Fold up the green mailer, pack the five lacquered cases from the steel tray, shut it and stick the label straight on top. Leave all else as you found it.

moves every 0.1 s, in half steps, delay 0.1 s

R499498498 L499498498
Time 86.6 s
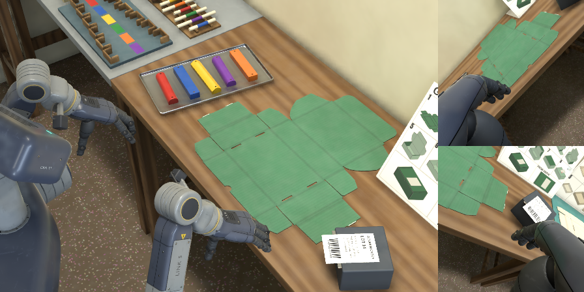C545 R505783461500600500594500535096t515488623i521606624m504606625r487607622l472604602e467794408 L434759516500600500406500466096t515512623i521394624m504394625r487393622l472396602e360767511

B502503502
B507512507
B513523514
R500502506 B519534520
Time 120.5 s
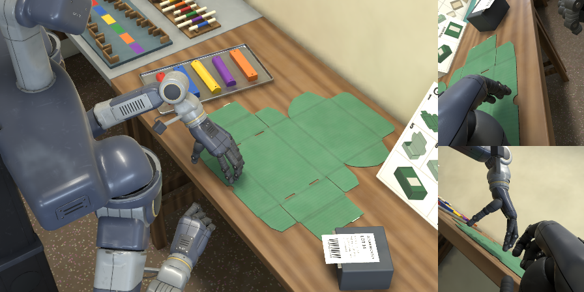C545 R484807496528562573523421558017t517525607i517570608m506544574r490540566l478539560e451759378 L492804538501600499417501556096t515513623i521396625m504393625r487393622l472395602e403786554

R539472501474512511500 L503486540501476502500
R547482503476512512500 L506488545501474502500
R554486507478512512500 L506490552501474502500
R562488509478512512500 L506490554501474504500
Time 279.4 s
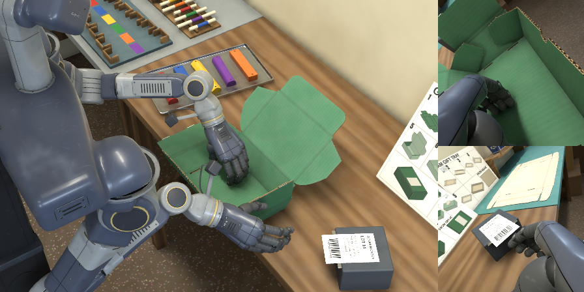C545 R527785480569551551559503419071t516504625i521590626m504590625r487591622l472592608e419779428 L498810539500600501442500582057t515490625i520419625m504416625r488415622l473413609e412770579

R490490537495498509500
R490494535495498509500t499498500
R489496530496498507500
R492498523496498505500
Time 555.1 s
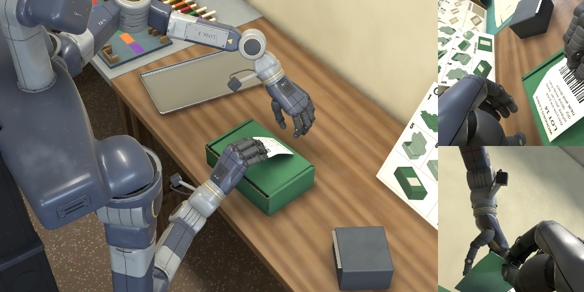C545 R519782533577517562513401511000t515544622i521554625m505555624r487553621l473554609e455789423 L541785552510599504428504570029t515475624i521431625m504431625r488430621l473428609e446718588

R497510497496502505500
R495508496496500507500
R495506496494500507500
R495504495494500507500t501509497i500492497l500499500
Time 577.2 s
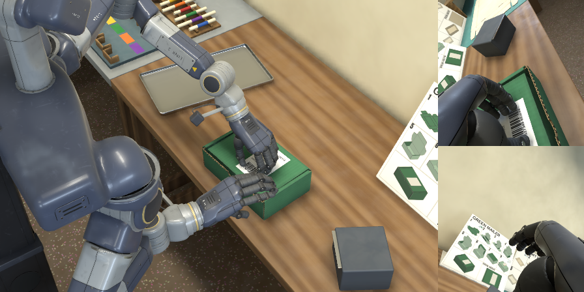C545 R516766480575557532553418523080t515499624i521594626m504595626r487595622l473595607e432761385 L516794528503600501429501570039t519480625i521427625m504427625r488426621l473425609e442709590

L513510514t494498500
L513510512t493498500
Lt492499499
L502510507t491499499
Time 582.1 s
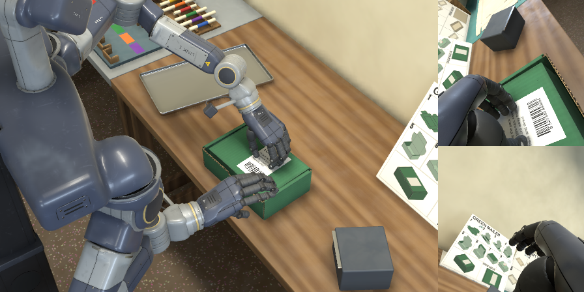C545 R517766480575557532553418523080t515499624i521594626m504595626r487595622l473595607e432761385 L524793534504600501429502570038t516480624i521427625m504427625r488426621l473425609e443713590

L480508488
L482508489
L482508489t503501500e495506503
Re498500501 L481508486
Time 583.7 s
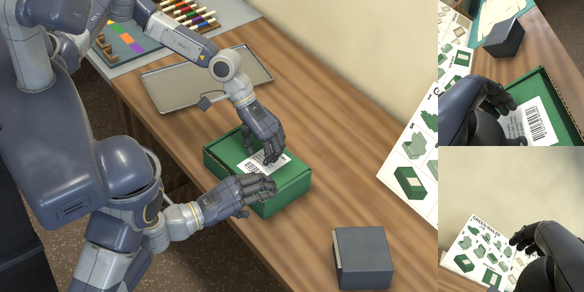C545 R517766480575557532553418523080t515499624i521594626m504595626r487595622l473595607e432761385 L521788533503600497429504571038t515480625i521427625m504427625r488426621l473425609e439713592

L504498507
hold
hold
R494502507501498498500 L501498502
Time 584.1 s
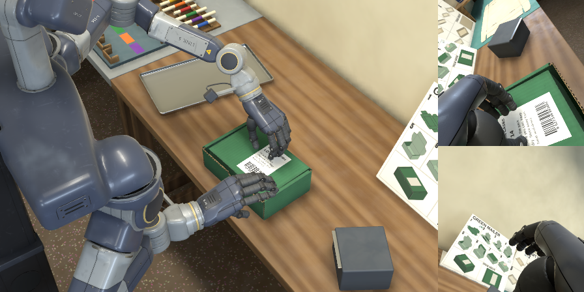C545 R517766480575557532553418523080t515499624i521594626m504595626r487595622l473595607e432761385 L524787536502600493430506571038t515480625i521427625m504427625r488426621l473425609e439716592

R487506515 L506496508
R483510524501496498500 L511494513498500501500
R479514531501494498500 L515494519496500501500
R475516537502494499500 L517496521494500500500
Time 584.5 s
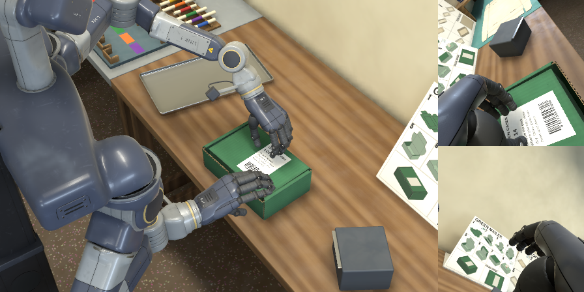C545 R515767482575557533552418523080t515499624i521594626m504595626r487595622l473595607e434763386 L525787537502600493430506571038t515480625i521427625m504427625r488426621l473425609e440717592

R472518540502494499500 L519496522
R473520542501494496500 L520496524496502501500
R475520543501492496500 L518498524496502501500
R480522542502492499500 L520500524494500500500
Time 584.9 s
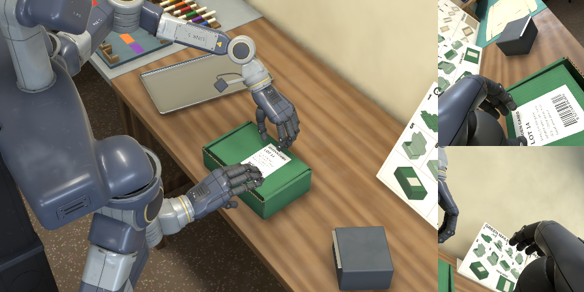C545 R510771492575555538549416525080t515499624i521594626m504595626r487595622l473595607e438768390 L530786543501599489430509571038t515480625i521427625m504427625r488426621l473425609e441721591

R480522542502492499500 L522502527494500500500
R480522540501494498500 L522508527496500501500
R480522540501494496500 L521510529496500501500
R480522540503492497500 L520512526494500500500
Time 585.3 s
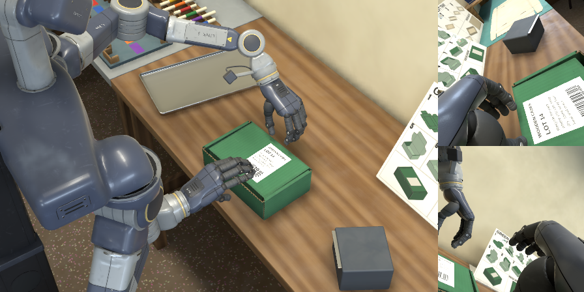C545 R506775501574553542546415526080t515499624i521594626m504595626r487595622l473595607e442774395 L534786548501599485430511571038t515480625i521427625m504427625r488426621l473425609e444725588

R483524539502492499500 L518514524494500500500
R487524540501492498500 L512518516496502501500
R489524540501492496500 L505518512496502501500
R492524542503490497500 L500522508496500501500
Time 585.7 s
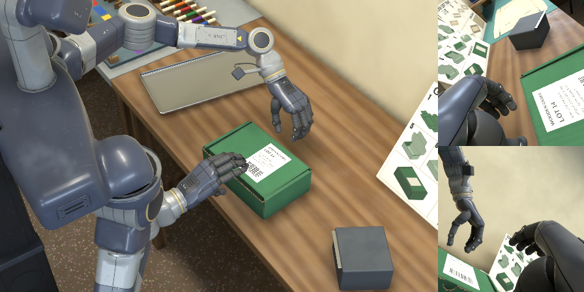C545 R502781511572551547543414528080t515499624i521594626m504595626r487595622l473595607e445779401 L539790554499598480431514571038t515480625i521427625m504427625r488426621l473425609e448729584

R498524543503490497500 L498524506
R501524540503492497500 L497526503498500499500
R503522534501494498500 L495526503
R501516525501494498500 L498522501
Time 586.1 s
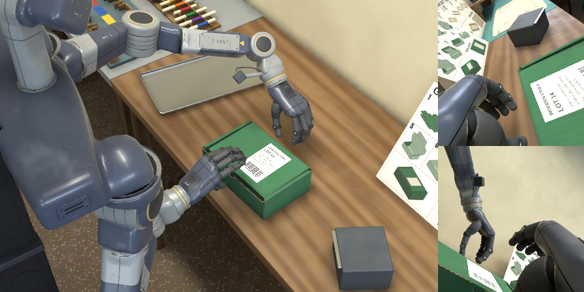C545 R502787521570548553538412528080t515499624i521594626m504595626r487595622l473595607e449783408 L539795555499597478431515570038t515480625i521427625m504427625r488426621l473425609e449733582

R501512519 L498516499
L498508499500500500500
hold
hold
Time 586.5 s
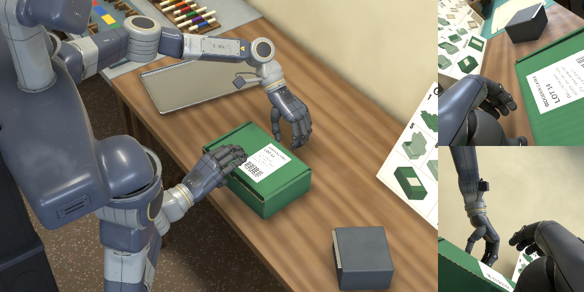C545 R503790526569547555537412529080t515499624i521594626m504595626r487595622l473595607e450785411 L539799556499597477431516570038t515480625i521427625m504427625r488426621l473425609e450735581

hold
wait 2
L498496499
hold
hold
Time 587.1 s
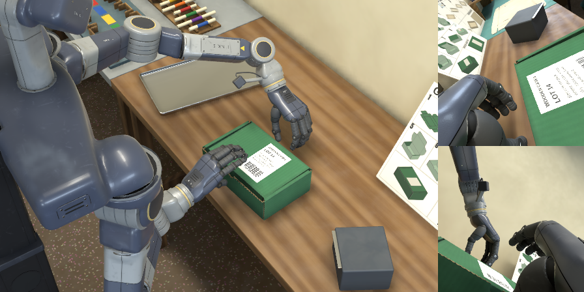C545 R503789525569547555537412529080t515499624i521594626m504595626r487595622l473595607e450785411 L539799556499597477431516570038t515480625i521427625m504427625r488426621l473425609e450735581

hold
R501500502 L495502496
R503500503 L491504493
R507498506 L488504490
R509498507 L488500490
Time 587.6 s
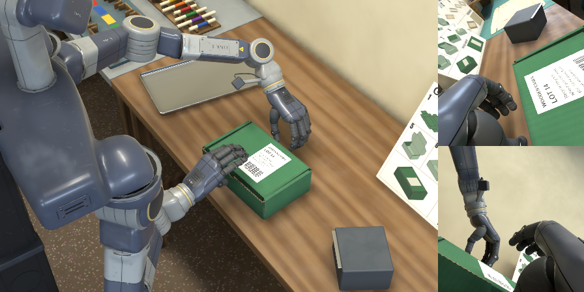C545 R503790526569547555537412529080t515499624i521594626m504595626r487595622l473595607e450785412 L539800555499597477431516570038t515480625i521427625m504427625r488426621l473425609e449735582

R509498507 L490498493
R505500504 L490498493
R503500503 L491498493
R503500503 L493498494
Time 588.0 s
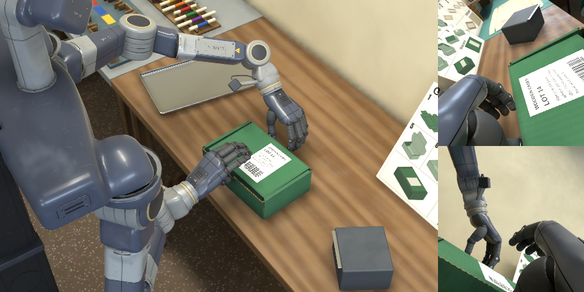C545 R505790528569547555537412529080t515499624i521594626m504595626r487595622l473595607e451786413 L536800554499597477431516570038t515480625i521427625m504427625r488426621l473425609e447735584

L493498494
R504498501 L493500494
R503498503t501501500 L491500493
R505500504 L490500491t502500499
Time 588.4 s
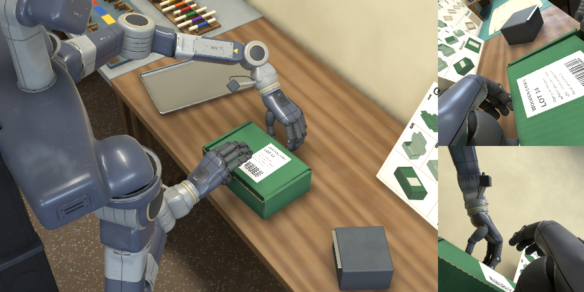C545 R506789528569548555537412530082t514498624i521594626m504595626r487595622l473595607e451786414 L536800553499597477431516570038t513480625i520427625m504427625r488426621l473425609e446735585

L492500492i501500500
R504500501t502503501 L492500492t503500500
Lt504500500
hold
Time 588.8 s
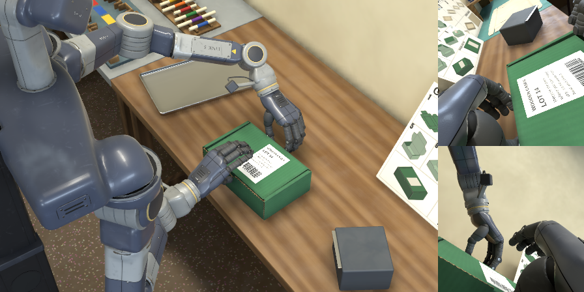C545 R506790529569548554537412530082t515498624i521594626m504595626r487595622l473595607e451786414 L535800552499597477430516570038t513479624i521427625m504427625r488426621l473425609e445735585

Rt501503501
R502500501t501504501 Li501500500
Lt504501501
hold
Rt502504500 Lt505501501
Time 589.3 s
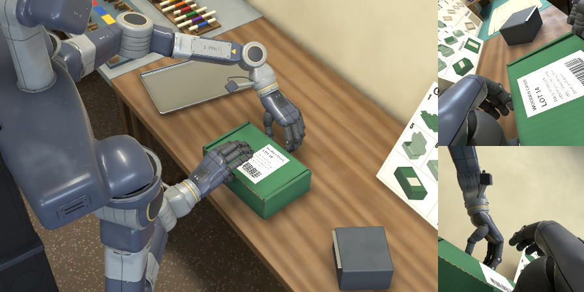C545 R506790529569548554537412530081t515498625i521594626m504595626r487595622l473595607e451786414 L535800552499597477430516570037t514479624i521427625m504427625r488426621l473425609e444735586

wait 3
Li501500501
hold
hold
Li500501500
Rt501504501
hold
Li500500499
hold
Lt505501500
Rt501505501
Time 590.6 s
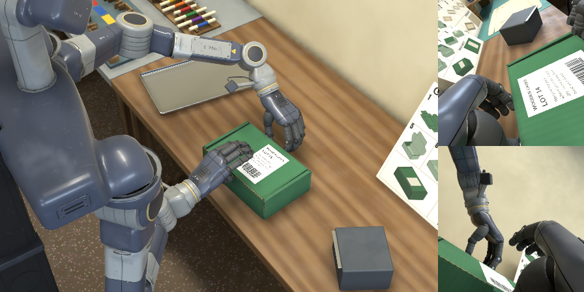C545 R506790529569548554537412530081t515499624i521594626m504595626r487595622l473595607e451786414 L535800552499597477431516570038t515480625i521427625m504427625r488426621l473425609e444735586

hold
hold
Rt501505500
hold
hold
Lt505500500
Li500500501
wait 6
Li501500499
hold
Rt502504501
Lt504500500
hold
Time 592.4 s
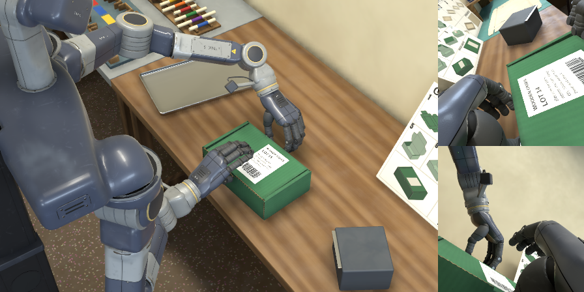C545 R506790529569548554537412530080t515499624i521594626m504595626r487595622l473595607e451786414 L535800553499597478431516570038t515480624i521427625m504427625r488426621l473425609e444735586

Rt502505501
hold
hold
Li500500501
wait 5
Rt501505501 Li500500499
hold
hold
hold
hold
R502498501
hold
Li500500501
hold
Lt504500501
hold
Rt502505500
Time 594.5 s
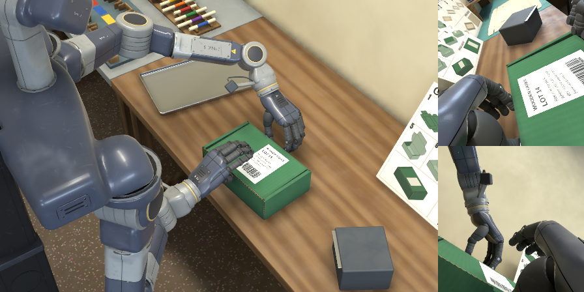C545 R506790529569548554537412530080t515499625i521594626m504595626r487595622l473595607e451786414 L534800552499597477431516570038t515480625i521427626m504427625r488426621l473425609e444735586

hold
Li500499500
Lt504500500
Rt501506501
Li500500499
Lt504500499
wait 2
Li501500500
hold
R500498500 L497498495
hold
R499498498 L499498496t503500501i500499501
R497498497 L501498498
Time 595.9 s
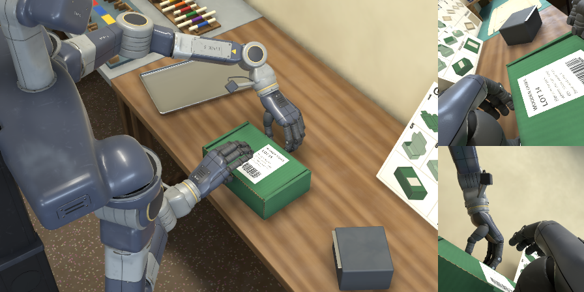C545 R506790529569548554537412530080t515499624i521594626m504595626r487595622l473595607e451786414 L535800552499597478431516570038t515480624i521427625m504427625r488426621l473425609e445735585

R495498496 L502498499
R495498495 L504500501t503499500
R493498494t501503500 L503500503i500501500
R491498493t500501500 L505498504t500499500
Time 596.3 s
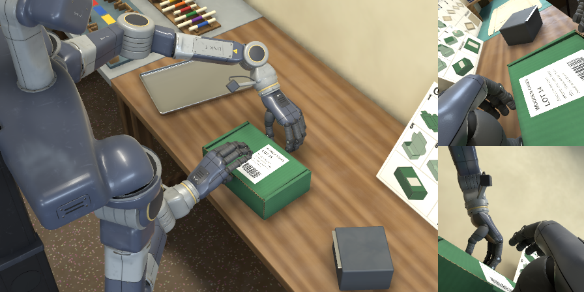C545 R506790528569547554537412529077t516502625i521594626m504595626r487595622l473595607e451786414 L535800553499597477431516571039t517480625i521426626m504427625r488426621l473425609e446735585

R490500491t499497500 L507498506t498500500
R488500490t499495500 L509498507500500500500t497500500
R486500490 L510500509
R486498490 L510500507
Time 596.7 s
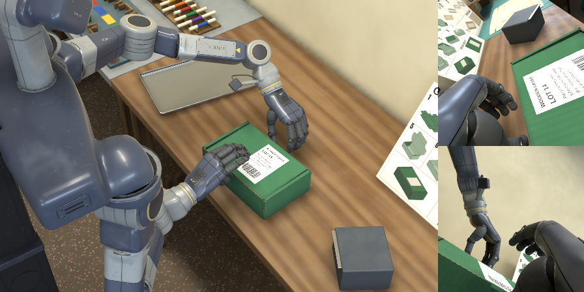C545 R504790526569547555537412529078t515502625i521594626m504595626r487595622l473595607e450785412 L537800554499597477431516570038t516479625i521427626m504427625r488426621l473425609e448736583

R490498493 L505498504
hold
R499500498
hold
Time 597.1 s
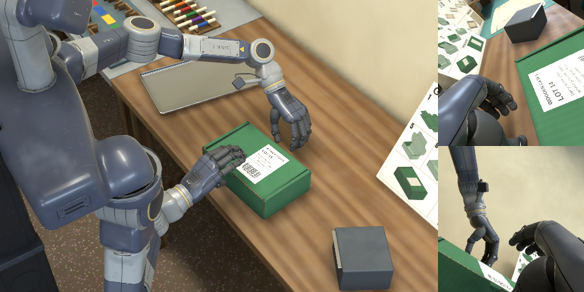C545 R502790525569547555537412529080t515500625i521594626m504595626r487595622l473595607e450785411 L539800555499597477431516570038t515479625i521427626m504427625r488426621l473425609e449736581

hold
hold
R500492494 L497486503
R498486485500502500500t500499500i500501500l499501500 L495472509501498498500t500503500i500497500m500497500r500497500l500497500
R499480475500504500500 L492456514501498496500
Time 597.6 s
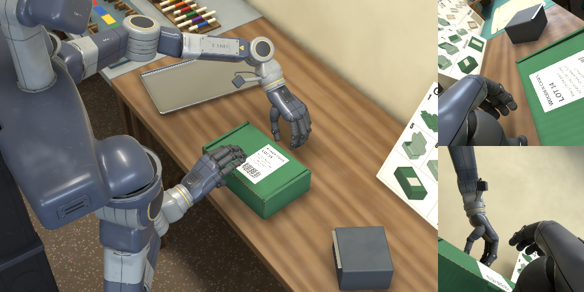C545 R502789525569547555537412529080t515500625i521594626m504595626r487595622l473595607e450785410 L539799556499597477431516570038t515479625i521427626m504427625r488426621l473425609e449735582

R499472468499506502500t500498500m500501500r500501500l500501500 L489446518499496496500t500503500m500497500l500497500
R498468464499508502500 L486438521500496494500t500504500i500496500m500496500r500497500l499496500
R501468461499508502500i500501500m500502500r500502500l500501500 L481438524500496494500m500497500
R503470459499508502500 L476442526502496494500t500506500i500495500m500495500r500495500l500495500
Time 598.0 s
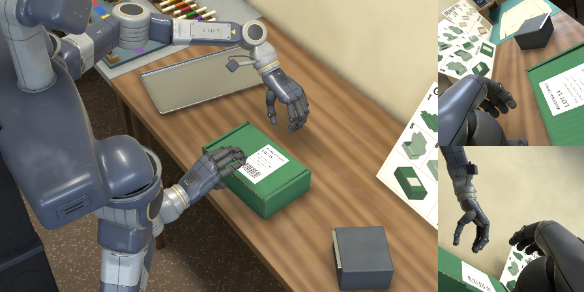C545 R502783517571548551540412528083t515497625i521595626m504595626r487596622l472597606e448782405 L537786561504597477429519568046t515483625i521422626m504422625r488422621l473420610e444730588

R508472458500508500500t500499500i500502500m500502500l500501499 L474446526502496494500t500503500i500498500m500498500r500497500l500497500
R510474457498508499500e478480475 L468448526500496494500t500506500i500495500m500495500r500494500l501496500
R511474455498508501500t500498500r500502500l500502499 L462450525500496494500t500503500i500497500m500497500r500497500l500497500
R510474457499508502500 L458454525500496494500t500506500i500494500m500494500r500494500l500495500
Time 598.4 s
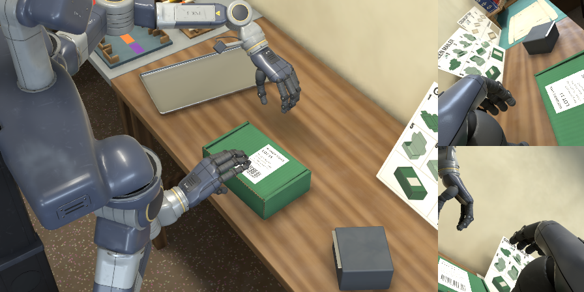C545 R504778509573549547541413526086t515497625i521597626m504597626r487597622l472597606e444778399 L532776566508597478428521566054t515488625i521419626m504419625r488418621l473416610e434724594

R514476456500508500500i500501500m500502500 L453454526500496494500t500503500i500497500m500497500r500497500
R517478455500506500500 L447456525500496494500t500506500i500494500m500494500r500494500l500495499
R516480457499506502500t500499500i500502500r501501500l500501500 L442458523502496494500
R517480455499508502500 L438460522502496494500t500507500i500494500m500494500r500494500l500495498
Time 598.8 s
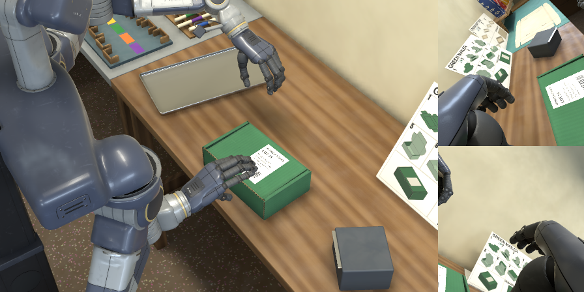C545 R507772498575551542544414525089t515495625i521599626m504599626r487599622l472599605e441773393 L520765573515597479427525564067t515494625i521412626m504412625r488411622l472409609e421720600

R519480454499508502500t500498500m500501500r500502500 L433462523500496494500m500496500
R521482454499508502500 L431466524500496494500t500506500i500494500m500494500r500494500l499494498
R521482454500508500500i500501500m500502500r500502500l500502499 L428470526500496494500t500505500m500495500r500495500l499495498
R523486457500508500500 L429474524500498494500t500505500i500495500m500494500r500494500l499495498e426506498
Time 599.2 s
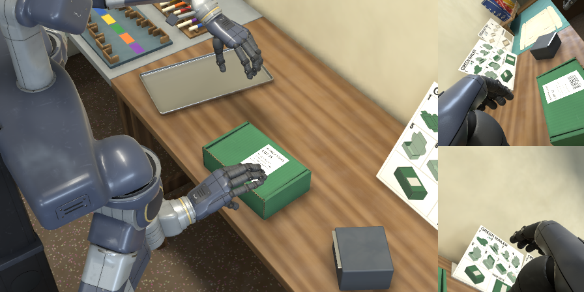C545 R512768488577552538547415522092t515493625i521600626m504600626r487601622l472599605e438766388 L506757579521596480426529561081t515501625i521405626m504405625r488405622l472405607e404717602

R521490462498506501500t500499500i500501500e483478487 L434480519501498496500t500505500i500495500m500495500r500495500l500496498e435508494
R516492471498504501500i500501500r500501500 L448486514501498498500t500504500i500495500m500495500r500495500l500496498
R512494479500504500500 L462490510501498498500r500497500
R506500487 L480498505t500501500
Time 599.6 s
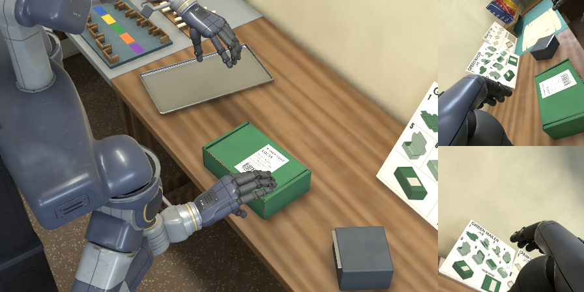C545 R516766481578553534548415522094t515492624i521602625m504601626r488602622l472601604e434761384 L494753583524595481426531560094t515508624i521399626m504399625r487398622l472400605e389718601

L494498500
hold
hold
hold
hold
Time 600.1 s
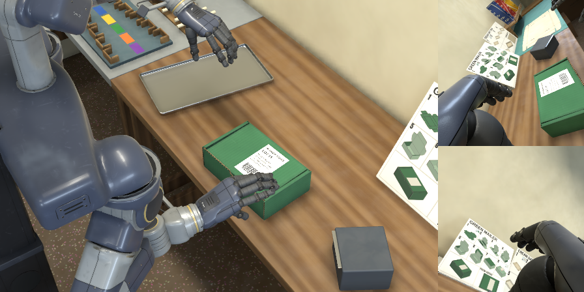C545 R517766480578553533548415521094t515492624i521602625m504601626r488602622l472601604e434760384 L492753584524595481426531560094t515508624i521400626m504398625r487398622l472398604e387718601

R499500496 L499498498
hold
hold
hold
hold
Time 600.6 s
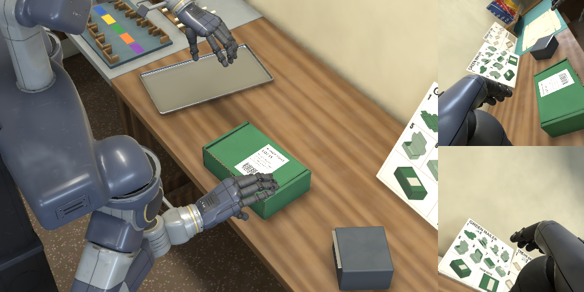C545 R517766480578553534548415521094t515492624i521602625m504601626r488602622l472601604e434760384 L492753584524595481426531560094t515508624i521400626m504398625r487398622l472398604e387718601

hold
hold
hold
hold
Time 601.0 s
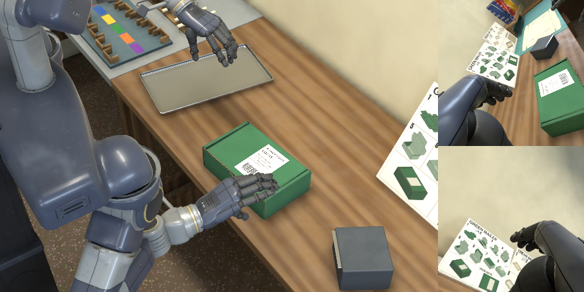C545 R517766480578553533548415521094t515492624i521602625m504601626r488602622l472601604e434760384 L492753584524595481426531560094t515508624i521400626m504398625r487398622l472398604e387718601

hold
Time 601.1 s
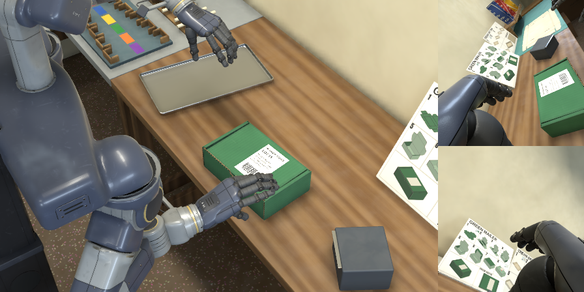C545 R517766480578553533548415521094t515492624i521602625m504601626r488602622l472601604e434760384 L492753584524595481426531560094t515508624i521400626m504398625r487398622l472398604e387718601

hold
hold
hold
hold
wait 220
done
